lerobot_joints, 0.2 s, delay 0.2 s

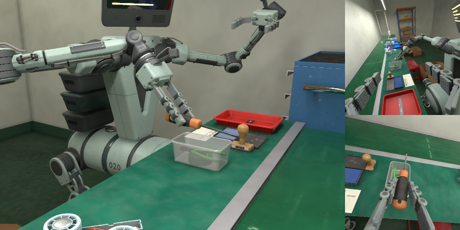R joints 132 90 -119 141 -116 74 58, 489 -329 117, 68 -6 -73, -7 -100 1, 32. L joints 71 48 -32 93 -43 84 -36, 499 116 339, -14 -95 -28, -99 11 9, 116. Torso joints 230. Camera 871 -1003 335, -50 82 -27, 85 52 1
{"right_j1.pos": 132.2, "right_j2.pos": 90.3, "right_j3.pos": -119.1, "right_j4.pos": 140.9, "right_j5.pos": -116.2, "right_j6.pos": 74.1, "right_j7.pos": 58.0, "right_grip.pos": 27, "left_j1.pos": 71.0, "left_j2.pos": 47.9, "left_j3.pos": -31.6, "left_j4.pos": 93.3, "left_j5.pos": -43.0, "left_j6.pos": 84.3, "left_j7.pos": -35.7, "left_grip.pos": 100, "t1.pos": 230.0}

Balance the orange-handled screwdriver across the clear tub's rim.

{"right_j1.pos": 131.4, "right_j2.pos": 91.4, "right_j3.pos": -119.2, "right_j4.pos": 140.5, "right_j5.pos": -115.0, "right_j6.pos": 71.0, "right_j7.pos": 53.5, "right_grip.pos": 17, "left_j1.pos": 71.0, "left_j2.pos": 47.9, "left_j3.pos": -31.6, "left_j4.pos": 93.3, "left_j5.pos": -43.1, "left_j6.pos": 84.3, "left_j7.pos": -35.7, "left_grip.pos": 100, "t1.pos": 230.0}
